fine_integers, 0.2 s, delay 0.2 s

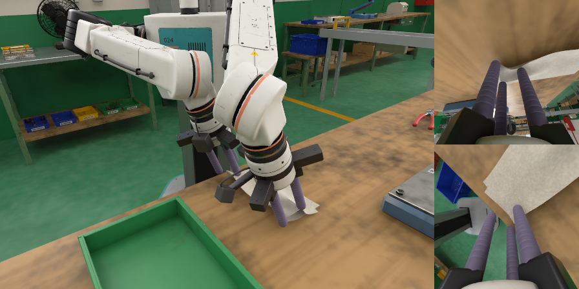R 584 226 846, -26 27 -93, 73 69 0, 38. L 715 350 846, -26 27 -93, -72 -69 0, 38. Camera 1143 314 1198, -87 -18 -46, -19 98 -3
58413,22565,84641,-10979,-25579,-2136,3804,71467,35018,84643,-27057,11579,5346,3788

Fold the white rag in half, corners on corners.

58816,22129,84350,-11327,-26377,-1682,3504,71075,35237,85368,-27065,11588,5342,3788
